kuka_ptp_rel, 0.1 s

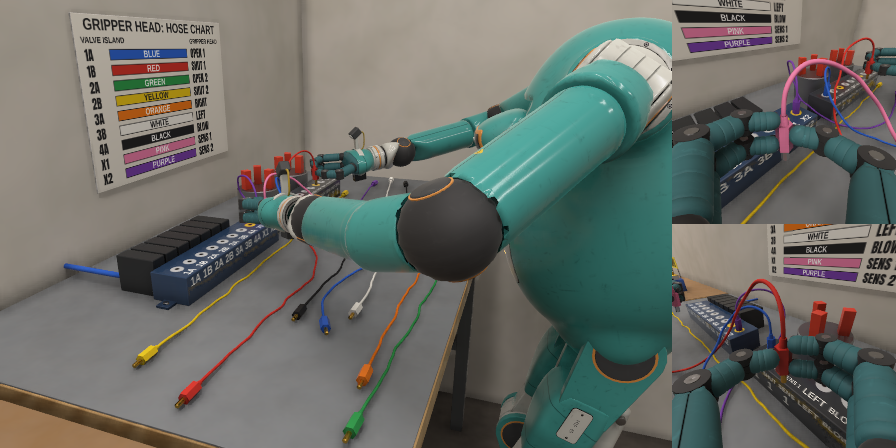R joints 43 59 -52 102 122 3 29, 574 -124 115, 71 69 -12, 70 -71 6, 7, tips 0 -13 129, 12 11 131, -12 11 130. L joints 40 67 -53 108 128 5 27, 547 161 116, 72 -67 -17, -69 -72 -6, 7, tips 0 13 128, 12 -11 131, -12 -11 130. Torso joints 486. Base. Camera 97 968 391, 34 -88 -32, -93 -36 -1

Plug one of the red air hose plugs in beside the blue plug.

R: PTP_REL {A1 2.65, A2 -2.22, A3 -4.26, A4 0.32, A5 5.04, A6 8.59, A7 -4.17}
R: GRIP(0.0)
L: PTP_REL {A1 0.71, A2 -4.98, A3 -1.06, A4 -1.84, A5 1.72, A6 6.63, A7 -3.14}
L: GRIP(0.0)
